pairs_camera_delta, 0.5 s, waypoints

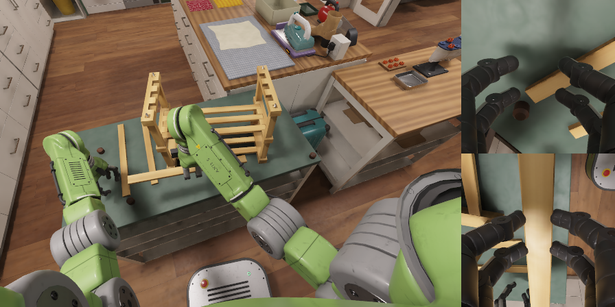R -135 49 697, -14 48 87, 26 86 -43, 21, tips 18 -18 145, 18 19 146, -18 19 146, -18 -18 146. L -476 118 794, -1 55 83, 27 -80 53, 37, tips 18 26 147, 18 -27 146, -18 -26 146, -18 27 147. Base. Camera 795, 0 -55 -84

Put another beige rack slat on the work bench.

R: position x=-9 y=+84 z=+88 rotation rx=-3.2 ry=+3.6 rz=-6.3 grip=-14 thumb thumb_x=+0 thumb_y=+27 thumb_z=-15 index index_x=+0 index_y=-40 index_z=-24 middle middle_x=+0 middle_y=-40 middle_z=-24 ring ring_x=+0 ring_y=+39 ring_z=-23 | L: position x=+0 y=+0 z=+0 grip=+1 thumb thumb_x=+0 thumb_y=+0 thumb_z=+0 index index_x=+0 index_y=+1 index_z=+0 middle middle_x=+0 middle_y=+0 middle_z=+0 ring ring_x=+0 ring_y=+0 ring_z=+0 | base forward=+0 left=+0 turn_left=+0.0
